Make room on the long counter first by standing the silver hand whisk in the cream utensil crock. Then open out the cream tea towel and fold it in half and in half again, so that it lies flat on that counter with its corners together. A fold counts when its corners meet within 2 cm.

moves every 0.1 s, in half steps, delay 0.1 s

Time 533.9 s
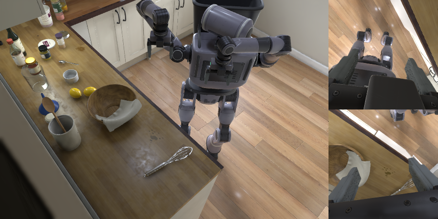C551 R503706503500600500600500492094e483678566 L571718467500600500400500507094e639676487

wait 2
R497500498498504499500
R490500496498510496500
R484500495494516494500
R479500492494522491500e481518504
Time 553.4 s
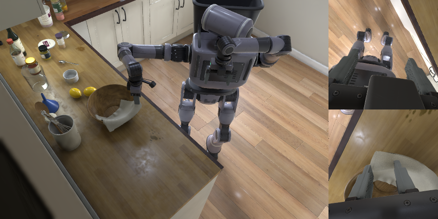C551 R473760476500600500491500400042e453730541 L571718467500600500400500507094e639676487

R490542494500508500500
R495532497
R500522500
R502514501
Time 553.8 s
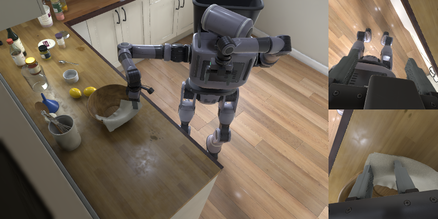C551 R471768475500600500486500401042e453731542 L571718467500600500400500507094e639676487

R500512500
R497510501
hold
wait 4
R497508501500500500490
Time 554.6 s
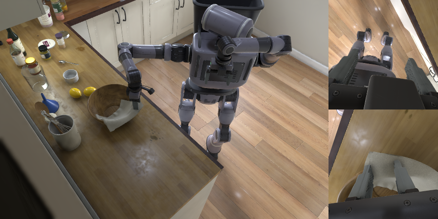C551 R472768475501600500486500401042e453732542 L571718467500600500400500507094e639676487

R497506501
R497504501500500500490
hold
R497504501
R500504500500500500490
R501504498499500502490
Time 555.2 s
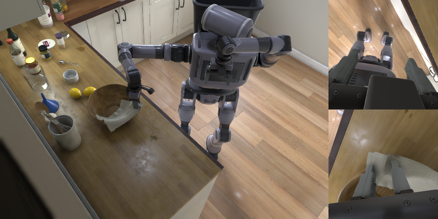C551 R471768475500600500486500401022e453732542 L571718467500600500400500507094e639676487

R500504500499500502490
R498504499500500500490
R498504499500500500490
R501504498
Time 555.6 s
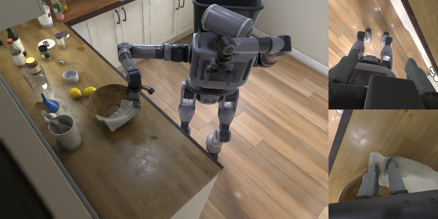C551 R471768475500600500486500401015e453731542 L571718467500600500400500507094e639676487

R500504500500500500494
R500504500498500499494
hold
R499504502
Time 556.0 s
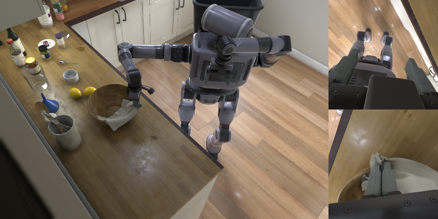C551 R471768475500600499485499401006e453732543 L571718467500600500400500507094e639676487

hold
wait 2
R499496497
R503482492497500501500
R507460485492500505490
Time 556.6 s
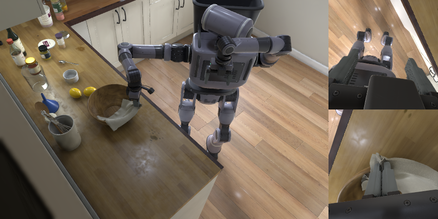C551 R471767474500600499485499401006e453731542 L571718467500600500400500507094e639676487

R509440478489500507500
R517434466486500508500
R522438455484500506500
R524446447487500506500
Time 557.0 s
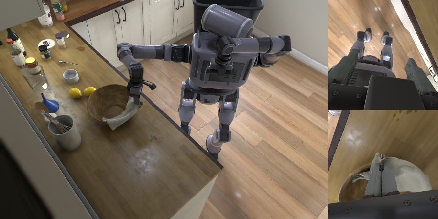C551 R473757470496600492485491401006e454728538 L571718467500600500400500507094e639676487

R524456447487500506500
R518468460490500505500
R511480476492500502500e506478487
R505490489e503488495
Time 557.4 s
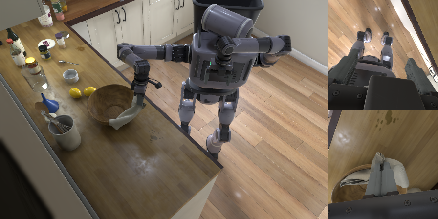C551 R478747460492598483486482403005e455723530 L571718467500600500400500507094e639676487

R502496497497498501500
hold
hold
hold
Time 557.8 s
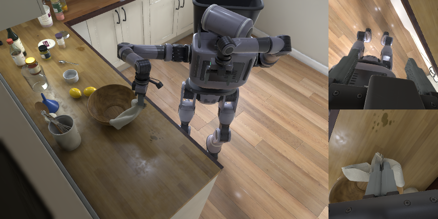C551 R479746458492598481487480403005e455721529 L571718467500600500400500507094e639676487

hold
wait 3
R503504492
R509510482503500499500
R517520466
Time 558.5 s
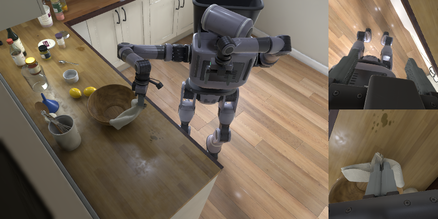C551 R479747457492598481487480403005e456721529 L571718467500600500400500507094e639676487

R526528452504500498500
R533536436505500496500
R539542423507500497500
R544546416507500497500
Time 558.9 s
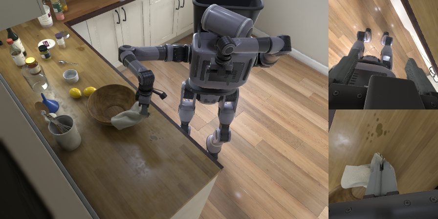C551 R486754444494599486486486402005e460718515 L571718467500600499400500507094e639676487

R544546416506500494500e543488421
R551544423504500493500
R559542433504498490500
R572538451503496488500
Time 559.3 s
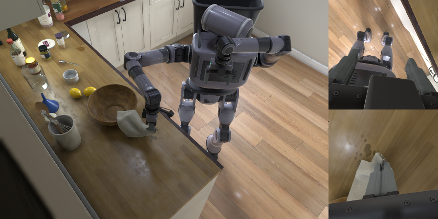C551 R496763429498600491486491401005e467716502 L571718467500600499400500507094e639676487

R584536465502496485500
R592532475502496482500
R596532480503496481500
R597532481501496479500
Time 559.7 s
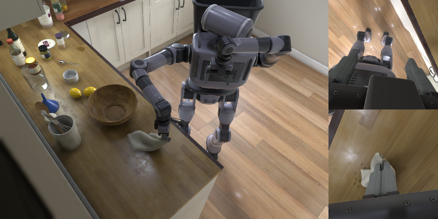C551 R514770422510599493488495401005e475719491 L571718467500600500400500507094e639676487

R596532483501496479500
R596532483501494479500e540516464
R594532482503494481500
R586534484501496484500
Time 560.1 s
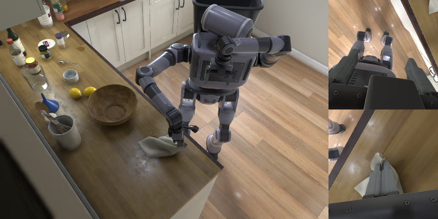C551 R534777418525597496491498400005e483723484 L571718467500600500400500507094e639676487

R571536486500498488500
R536542492501498498500
R503546499502498511500
R483544504501500522500
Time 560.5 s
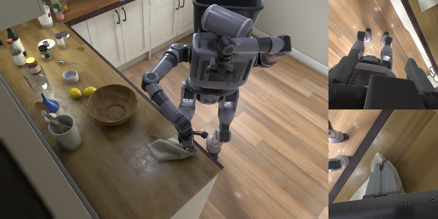C551 R546786415529596498493500400005e491728478 L571718467500600500400500507094e639676487

R476534504501500529500
R476524504501500532500
R477518502502500530500
R483514504502500523500
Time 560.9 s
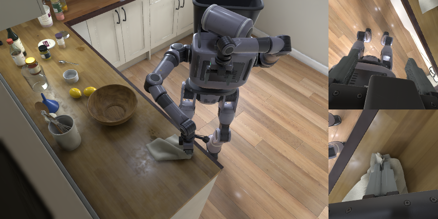C551 R542793416509600499492499400005e494728476 L571718467500600500400500507094e639676487

R489510502502500515500
hold
R494506501
hold
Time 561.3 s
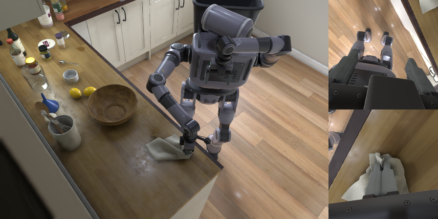C551 R540793416500600499492499400005e497727475 L571718467500600500400500507094e639676487

hold
R503500495502500494500
R510492488500500486500
R522486476499500478500
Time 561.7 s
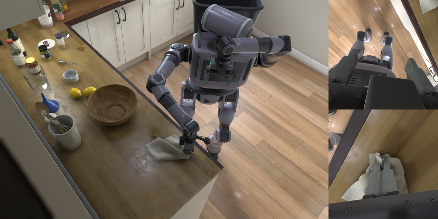C551 R540793416503600500492500400005e497727475 L571718467500600500400500507094e639676487

R533484466497500475500
R546490458498498477500
R549498453498498485500
R536506461497500498500
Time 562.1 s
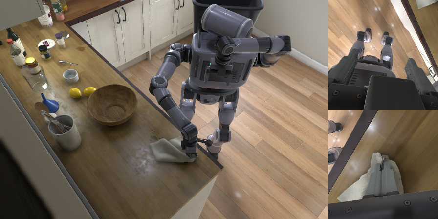C551 R548791408519598499493500400005e501730473 L571718467500600500400500507094e639676487

R517510477495502511500
R498514492495500523500
R489516498495500527500
R490512501496500521500
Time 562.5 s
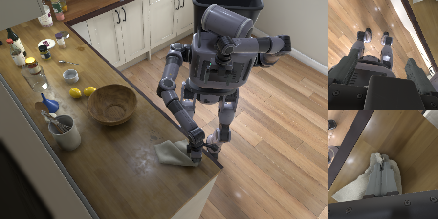C551 R551793404510599496492497400005e511731470 L571718467500600500400500507094e639676487

R492510502499500513500
R492510502500500507500
hold
R497508501
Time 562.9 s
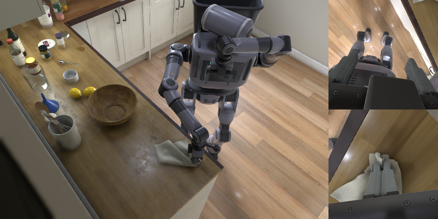C551 R550794405501600494493494400005e513730469 L571718467500600500400500507094e639676487

hold
R497508501502500501516
R497504501
R497502501500500500537
R499502502
hold
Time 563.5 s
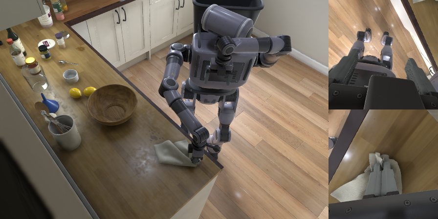C551 R550794404501600494493495400005e513730469 L571718467500600500400500507094e639677487

R500500500
hold
hold
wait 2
R500488500
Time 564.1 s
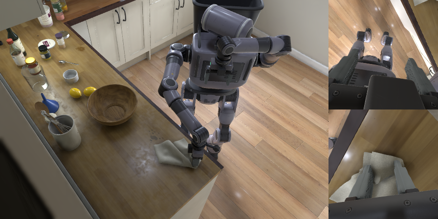C551 R550794405501600494493494400042e513730469 L571718467500600500400500507094e639676487

R500474500500500500490
R503458499
R503452499500500500490
R504456500
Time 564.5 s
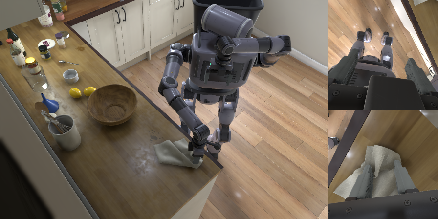C551 R550787405501600494493494400034e512727470 L571718467500600500400500507094e639676487

R504468500502500501491
R503484499
hold
hold
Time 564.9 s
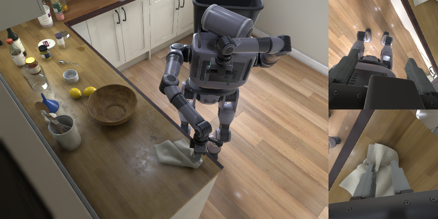C551 R551782405500600495493495400030e514724470 L571718467500600500400500507094e639676487

hold
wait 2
R506506499500502500500
R512516500
R522530499500504500497
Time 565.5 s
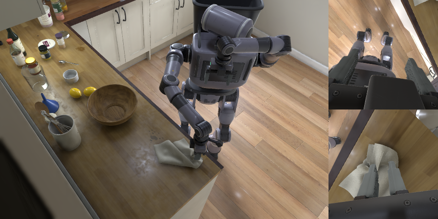C551 R551783404500600495492495400023e515725469 L571718467500600500400500507094e639676487

R527540498502504501500
R527542498502504501500
R518538497
R507532500
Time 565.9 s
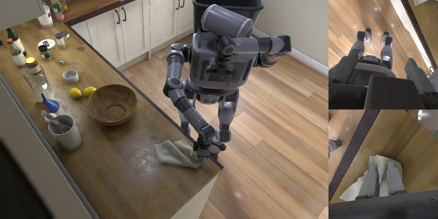C551 R556791404500600496489496401020e520729468 L571718467500600500400500507094e639676487

R502526501
R500518500
R500512500
hold
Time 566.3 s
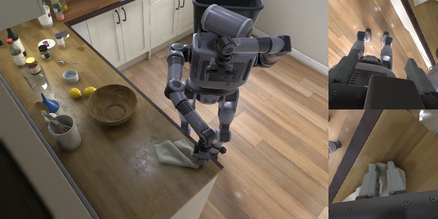C551 R557795404500600496489496401020e520731468 L571718467500600500400500507094e639676487

R500506500
hold
hold
R500500500
R499494497
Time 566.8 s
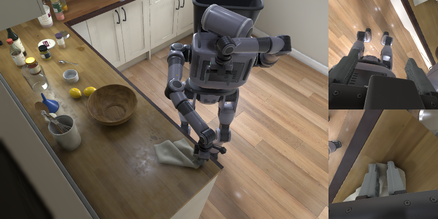C551 R557795404500600496489496401020e521731468 L571718467500600500400500507094e639676487

R499496494
R497500493
R498506496
R499508497
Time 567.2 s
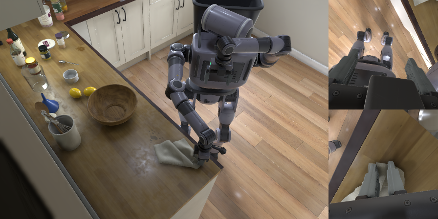C551 R557795403500600496489496401020e521731468 L571718467500600500400500507094e639677487

R498508499
hold
hold
R501504498502500501494
R501504498502500501490
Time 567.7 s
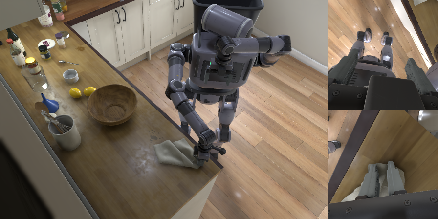C551 R557795403500600496489496401020e522732468 L571718467500600500400500507094e639676487

R500504500500500500500
R499504502498500499490
R500504500500500500497
R500504500500500500495
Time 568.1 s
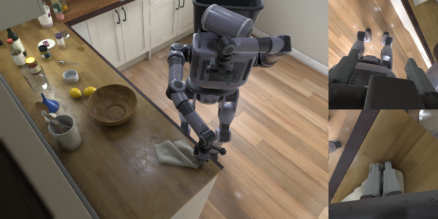C551 R557795403500600496489496401010e522732468 L571718467500600500400500507094e639676487

R500504500500500500495
hold
hold
hold
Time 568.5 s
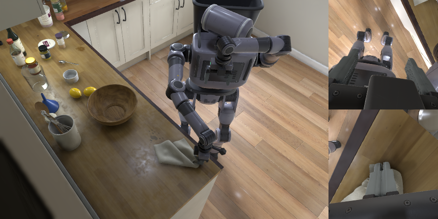C551 R557795403500600496489496401003e522732468 L571718467500600500400500507094e639676487

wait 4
R497502501501502498500 L502504494
R497496501501504498500 L501508487
R494486498500508500500 L504514474
R491474499500512500500 L506520464
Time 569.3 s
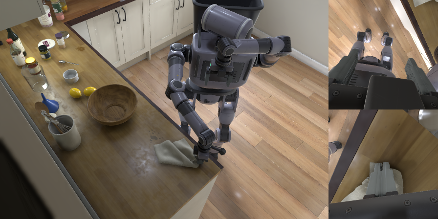C551 R556795403500600496487496401003e522732468 L571719465500600500400500507094e639677486

R488462500498516499500 L510528454
R484456499498520499500 L511536445500500500496
R481456500498524499500 L508544439497504501500
R476458501498528499500 L503550436496510502486
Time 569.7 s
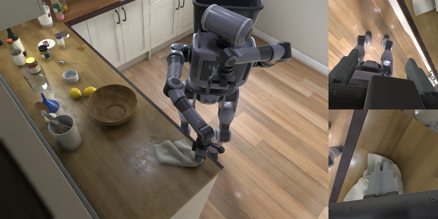C551 R553787403500600495474495403003e519728469 L573725455500600500400500507094e639681482

R466466505498534496500e466470509 L494558435492516505500e494528475
R460472508498540496500 L484568435488524504473
R452478512498544496500 L477574436484530506500
R449480513498546496500 L475578435486532508488
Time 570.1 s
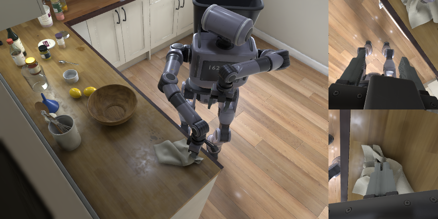C551 R546779404500600494450494414003e512722470 L571738441497600494402498522067e638688476

R449482510498548496500 L475580435486534508500
R449482510499548494500 L473580438483534508487
R448480512499548494500 L473578438483534508500
R448480512498548496500 L474578436483534508488
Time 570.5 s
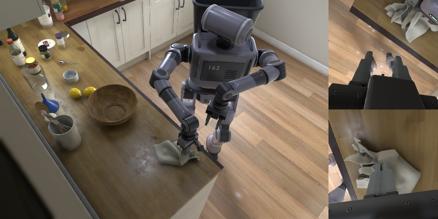C551 R535775406501600492423495436003e502718474 L566755427489598485411497545042e636698469

R450480511498548496500 L474578436485534509500e485554479
R451482509498546496500 L475574439486532508493
R459484509499538497500 L475562449487528506500
R466488509499530497500 L481552459490522505497
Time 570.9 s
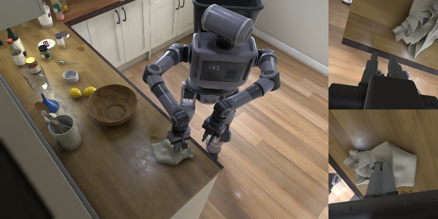C551 R524771408500599490406497466003e493716479 L560772414479596479425498566023e633710465

R477492507500522500500 L488534471492516505500
R486494503500514500500 L492520483493510503500
R493496500 L495508492
hold
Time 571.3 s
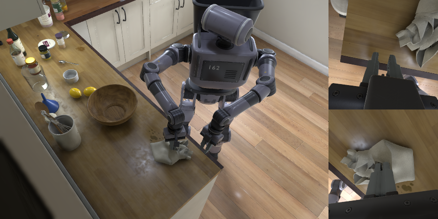C551 R520770410499599490402497480003e490715481 L558778409475594476432500573020e630718464

R500500500500500500500
hold
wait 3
R498494503498502499500
R496484507496504500500
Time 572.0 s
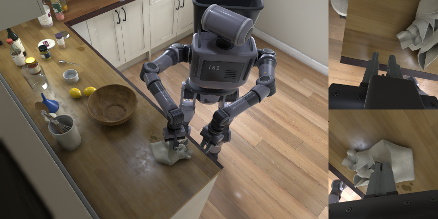C551 R520769410499599490402497480003e489714481 L558778409475594476432500573020e630718463

R491466514493504500500
R486450522493506500500
R480434528491510499500
R479426534488512500500
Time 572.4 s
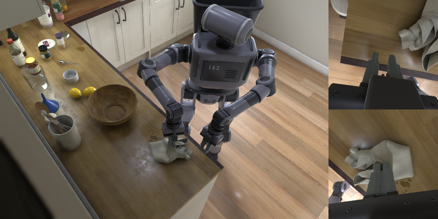C551 R517761413499599485401496484003e484710487 L558778409475594476432500573020e630718463

R477422540487512499500
R477424547488514500500
R477428552488514500500
R476432556490514501500e466476557
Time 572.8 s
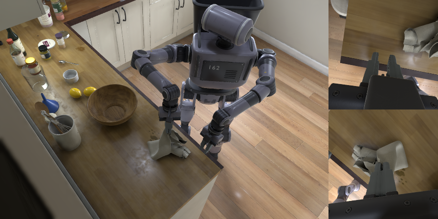C551 R513747421497597476400496493003e477705495 L558778409475594476432500573020e630718463

R475434558490512501500e469478556
R478436557490512501500
R481444549491512499500
R484454540494510498500
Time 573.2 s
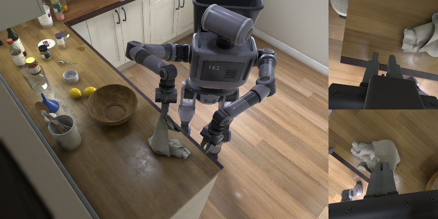C551 R508732433494595468400495503003e471701507 L558778409475594476432500573020e630718463

R487468527496506500500
R494480517497504501500
R497492508
hold
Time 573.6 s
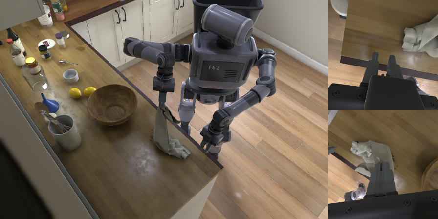C551 R505725439492593464400495508003e468700512 L558778409475594476432500573020e630718463

R500500500
hold
hold
hold
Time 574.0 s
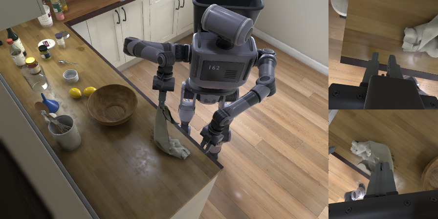C551 R505725440492593465400495509003e468700513 L558778409475594476432500573020e630718463

hold
hold
hold
hold
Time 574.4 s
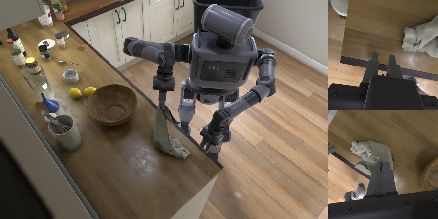C551 R505725440492593465400495508003e468700513 L558778409475594476432500573020e630718463

hold
R492506497 L503500499500498500500
R484514495502498501500 L507498500502496501500
R470526488506498502500 L513496501503492499500
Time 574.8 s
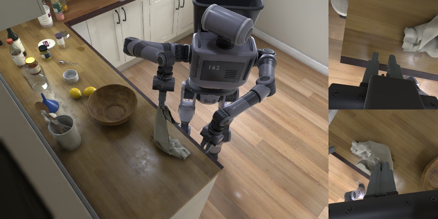C551 R504725439492593465400495508003e467701513 L558778409475594476431500573020e631718463

R459538483509498501500 L519494503504488500500
R443554478511496502500 L525492502506484499500
R432562476511494502500 L531490500507480500500
R424568473512494503500 L534490503507478500500
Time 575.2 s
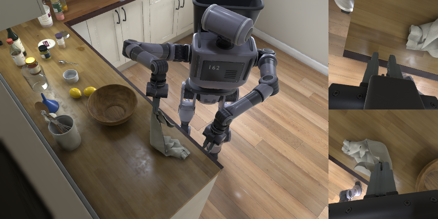C551 R496733436492595470400494506003e466705512 L562777409477594477426498567020e633716463

R426568475512494503500 L536490504507478500500
R434568477512494503500e499518490 L534490503508480498500
R441570481511496502500 L532492501508480498500
R452570486510496499500 L529490502507482497500
